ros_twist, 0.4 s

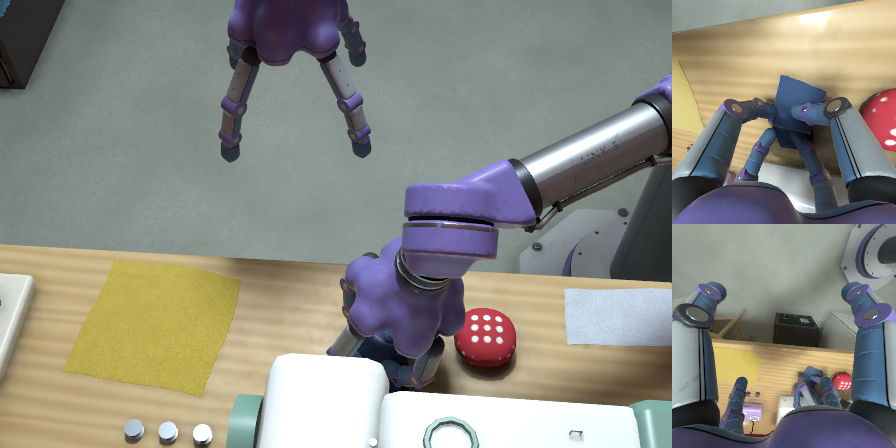R 708 -204 934, 0 0 -100, -19 98 0, 195, tips 0 -110 179, 109 0 179, 0 109 179, -109 0 179. L 784 63 784, 19 -18 -97, -98 -4 -18, 38, tips 0 28 178, 29 0 179, 0 -30 179, -29 -1 178. Camera 1055 424 1639, -32 -50 -80, -82 57 -3

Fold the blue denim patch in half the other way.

right_twist: {linear: {x: 0.000, y: 0.000, z: 0.000}, angular: {x: 0.00, y: 0.00, z: 0.00}}
right_gripper: {position: 0.195}
right_thumb: {thumb_x: 0.000, thumb_y: 0.000, thumb_z: 0.000}
right_index: {index_x: 0.000, index_y: 0.000, index_z: 0.000}
right_middle: {middle_x: 0.000, middle_y: 0.000, middle_z: 0.000}
right_ring: {ring_x: 0.000, ring_y: 0.000, ring_z: 0.000}
left_twist: {linear: {x: -0.009, y: 0.007, z: -0.001}, angular: {x: 0.00, y: 0.00, z: 0.00}}
left_gripper: {position: 0.026}
left_thumb: {thumb_x: 0.000, thumb_y: -0.016, thumb_z: 0.000}
left_index: {index_x: -0.016, index_y: 0.000, index_z: 0.001}
left_middle: {middle_x: 0.000, middle_y: 0.015, middle_z: 0.000}
left_ring: {ring_x: 0.015, ring_y: -0.001, ring_z: 0.002}
